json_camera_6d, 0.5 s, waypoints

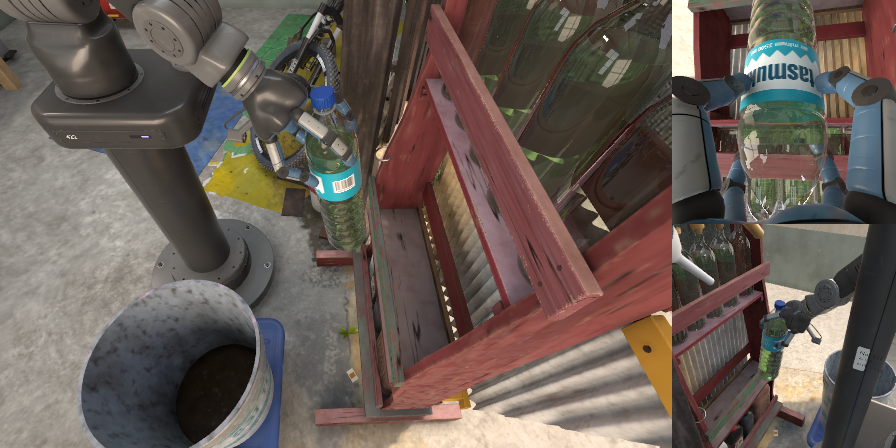R -8 -113 505, 68 49 55, 58 -81 0, 84, tips 0 -52 146, 50 -1 146, 2 48 146, -52 -1 146. Camera 784, 2 -59 -80
{"arm": {"position": [-0.008, -0.113, 0.505], "rotation": [-0.448, -0.317, 0.836, 0.580, -0.814, 0.003], "gripper": 0.084, "thumb": [0.000, -0.052, 0.146], "index": [0.050, -0.001, 0.146], "middle": [0.002, 0.048, 0.146], "ring": [-0.052, -0.001, 0.146]}}

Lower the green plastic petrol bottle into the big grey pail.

{"arm": {"position": [-0.103, -0.045, 0.432], "rotation": [-0.344, -0.386, 0.856, 0.701, -0.713, -0.040], "gripper": 0.069, "thumb": [0.000, -0.019, 0.137], "index": [0.000, 0.002, 0.125], "middle": [-0.002, 0.000, 0.125], "ring": [-0.004, 0.003, 0.128]}}
